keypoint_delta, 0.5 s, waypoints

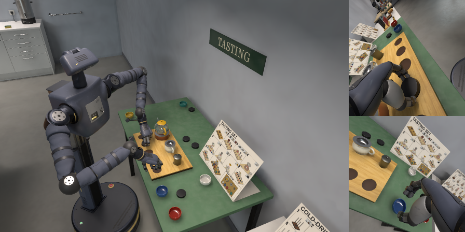R -126 1012 960, 0 100 0, 96 0 29, 44, tips 15 17 124, 24 76 125, 6 76 125, -10 40 66, -21 39 59. L -212 1147 1343, 0 100 0, -45 0 90, 48, tips 15 -15 124, 23 -78 125, 6 -79 125, -10 -43 56, -22 -42 51. Base. Camera 1186, 0 56 83, 100 0 0

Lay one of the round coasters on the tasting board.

R500499500t500500500i500500500m500500500r500500500l500500500 L500496500498500504502500496t500502500i500497500m500498500r500501500l500500500 B500500500
